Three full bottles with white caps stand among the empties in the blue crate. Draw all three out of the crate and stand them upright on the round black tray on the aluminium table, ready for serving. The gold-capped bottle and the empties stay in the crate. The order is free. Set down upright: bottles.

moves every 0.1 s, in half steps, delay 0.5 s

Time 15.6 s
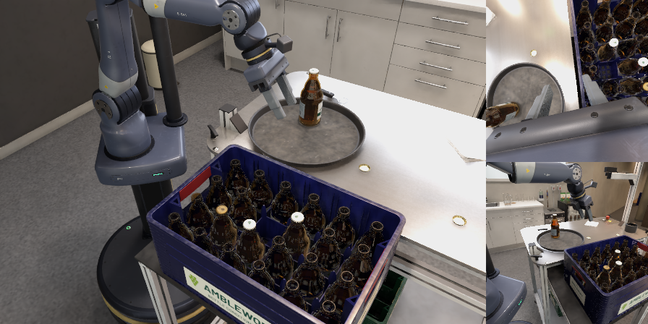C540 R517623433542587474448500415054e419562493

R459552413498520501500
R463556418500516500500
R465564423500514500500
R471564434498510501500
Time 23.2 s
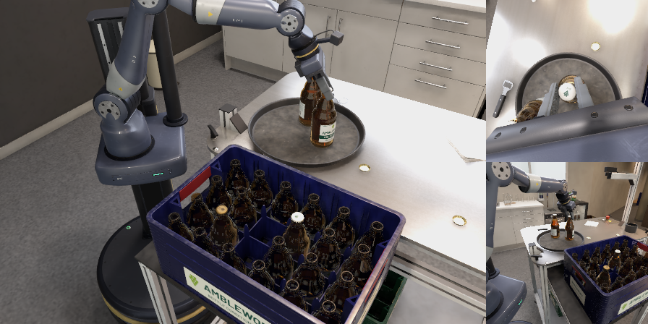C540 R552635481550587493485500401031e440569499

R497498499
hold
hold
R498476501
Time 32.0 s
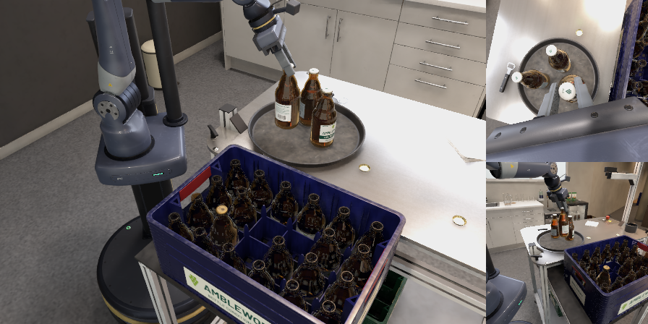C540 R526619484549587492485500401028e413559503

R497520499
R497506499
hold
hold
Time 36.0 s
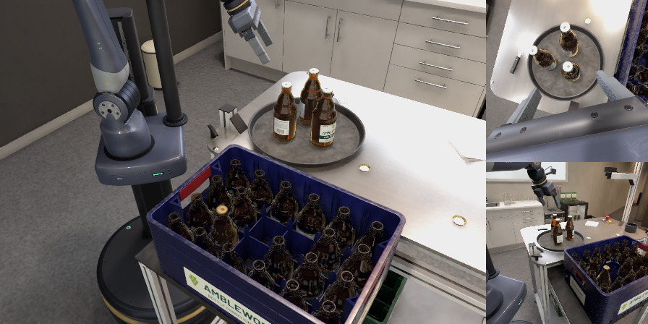C540 R511609492550586494488500401099e397558506

hold
hold
hold
hold
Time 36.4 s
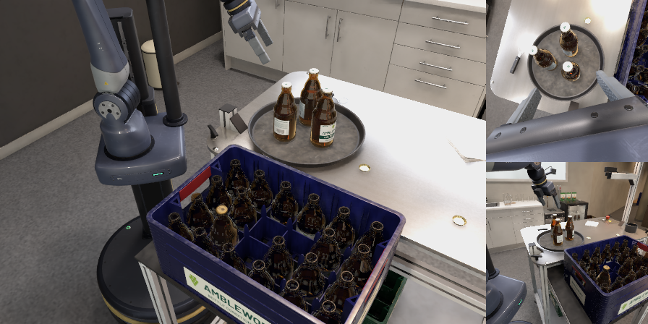C540 R511609492550586494488500401099e397558506

done
